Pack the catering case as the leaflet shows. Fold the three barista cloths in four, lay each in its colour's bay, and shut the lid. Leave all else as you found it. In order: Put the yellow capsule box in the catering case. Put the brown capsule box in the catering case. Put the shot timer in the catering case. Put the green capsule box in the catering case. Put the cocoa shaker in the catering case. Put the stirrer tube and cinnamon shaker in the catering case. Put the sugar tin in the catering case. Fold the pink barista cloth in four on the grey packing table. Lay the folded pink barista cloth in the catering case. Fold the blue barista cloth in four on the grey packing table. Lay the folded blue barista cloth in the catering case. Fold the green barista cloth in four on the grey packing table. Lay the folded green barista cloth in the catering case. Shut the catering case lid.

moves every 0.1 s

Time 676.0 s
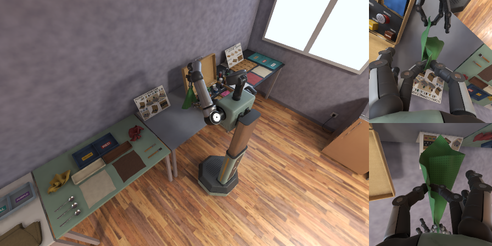C549 R536826613414529542457501410000t500488643i523577645m500504644r477577645e672813605 L517778617500600499464500407000t500507644i523423645m500494648r477422645e525695538

R505499492499494496500 L498503498500519500500e499505504
R505500492499494496500 L498502498500519500500e500506505
R506500492498494497500e509482514 L498503499500519500500e500504503
R506499492498494497500 L498503498500519500500e499504503
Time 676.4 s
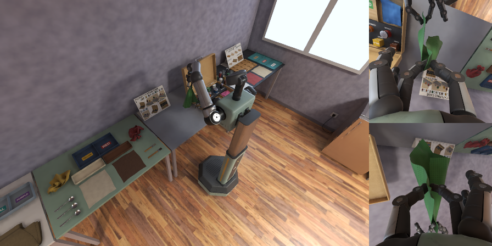C549 R538826610412534534465501407000t500488643i523577645m500504644r477577645e677807610 L516780617500600499439500421000t500507644i523423645m500494649r477422645e525696538

R506498491498494496500 L499503498500519500500e499504503
R506498491498495496500 L499503498501519500500e499504503
R505499491498496495500 L499503498501519500500e499505503
R505499491499497494500 L499503498500519500500e500504503
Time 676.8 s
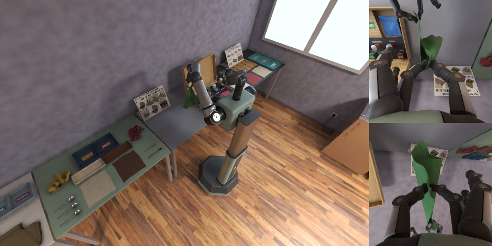C549 R541826607413541526471500404000t500488643i523577645m500504644r477577645e679801614 L515782617500600500418500442000t500507644i523423645m500494649r477422645e524697538

R506499491499497494500 L498503498500519500500e499504504
R506498490498497493500 L498504498500519500500e498505504
R506498490498497493500 L498505498500519500500e497507504
R506498490499497494500 L497505498500519500500e498506503
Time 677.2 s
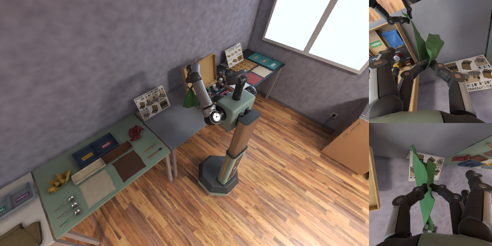C549 R544825603416550522475500403000t500488643i523577645m500504644r477577645e678796618 L515784617500600499405500468000t500507644i523423645m500494649r477422645e522698539

R506498490499497494500 L497506498500519500500e499505503
R506497490499498493500 L498506499500519500500e499507504
R506497489498498493500 L498506499500519500500e499506504
R506497490498497493500 L498505499500519500500e499506503
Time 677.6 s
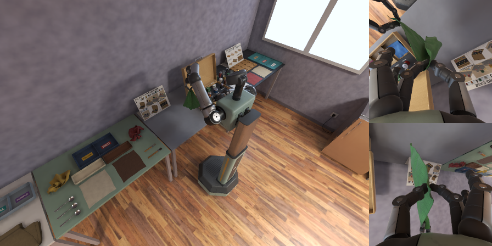C549 R547825599420558518479501402000t500488643i523577645m500504644r477577645e675792622 L513787617500600499400500497000t500507644i523423645m500494649r477422645e521700540

R505497490498497493500 L498505498501519500500e498506503
R504498490499497493500 L498505498501519500500e497507503
R504499489499497493500 L498505498500519500500e497507504
R504499490498498493500 L498506498500519500500e499506504
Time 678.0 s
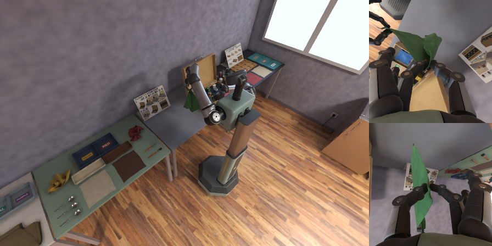C549 R549824595425565513483501401000t500488643i523577645m500504644r477577645e667789627 L513789617500600500403500526000t500507644i523423645m500494649r477422645e520702540

R504498491498498493500 L499507498500519500500e498507504
R505497491499497493500 L499507498500519500500e498507503
R505497491499498493500 L498506498500519500500
R504498491498499493500e475486510 L499506497500519500500
